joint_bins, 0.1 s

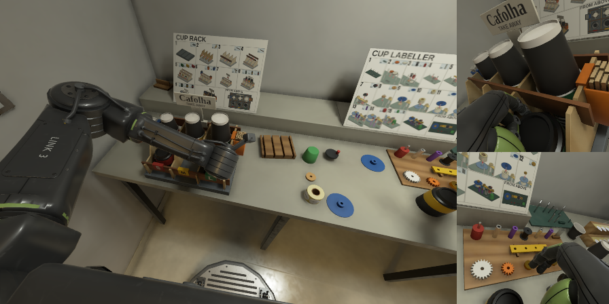R joints 112 93 -118 83 66 -48 48, 444 -661 170, 15 5 -99, 70 -71 7, 76, tips 15 2 125, 23 92 126, 7 92 126, -10 40 66, -22 39 59. L joints 91 24 -114 118 44 -100 149, 459 110 110, 24 -6 -97, -69 -72 -13, 53, tips 15 -1 125, 15 -94 126, 6 -45 63, -10 -43 56, -22 -41 51. Torso joints 417. Base. Head 8 50. Camera 98 8 601, 63 9 -77, 14 -99 0

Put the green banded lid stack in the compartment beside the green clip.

128 128 128 128 128 128 128 201 128 128 128 128 128 128 128 128 128 128 128 128 128 128 128 128 129 129 127 129 130 127 102 128 128 128 128 128 128 128 128 128 128 128 128 128 128 128 128 128 128 128 128 128
